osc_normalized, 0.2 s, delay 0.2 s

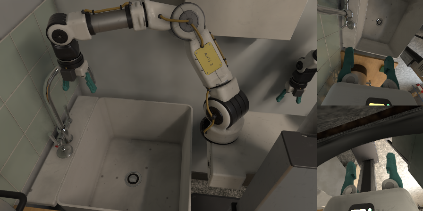R 385 -177 960, 0 0 -100, 0 -100 0, 72. L 70 628 1227, 0 0 -100, 0 -100 0, 72. Camera -445 325 1718, 69 8 -72, 12 -99 1

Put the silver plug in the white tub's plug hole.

[0.001, 0.000, -0.026, 0.000, 0.000, 0.000, -1.00, 0.001, 0.001, -0.032, 0.000, 0.000, 0.000, -1.00]
